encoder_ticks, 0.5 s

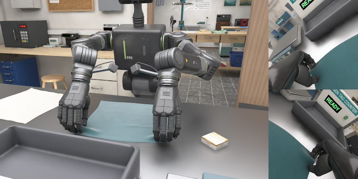R joints 98 -5 -81 30 -117 61 -148, 744 10 15, 0 0 -100, 99 12 0, 27, tips 15 26 125, 21 68 125, 4 66 125, -12 67 122, -27 69 109. L joints 86 30 -59 63 48 -74 34, 722 254 15, 0 0 -100, -99 -12 0, 28, tips 15 -24 125, 21 -68 125, 4 -67 125, -12 -67 122, -28 -69 109. Torso joints 179. Camera 1257 343 340, -90 -28 -33, -29 96 -1
3168,1990,1121,2390,719,2743,366,27,15,26,125,21,68,125,4,66,125,-12,67,122,-27,69,109,3023,2389,1378,2764,2590,1209,2430,28,15,-24,125,21,-68,125,4,-67,125,-12,-67,122,-28,-69,109,179

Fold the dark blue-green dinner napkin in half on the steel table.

3166,1989,1120,2388,718,2739,367,10,15,34,124,21,60,125,4,56,125,-12,57,122,-27,59,109,3019,2391,1377,2766,2587,1213,2432,10,15,-33,124,21,-60,125,4,-56,125,-12,-57,122,-28,-59,109,179
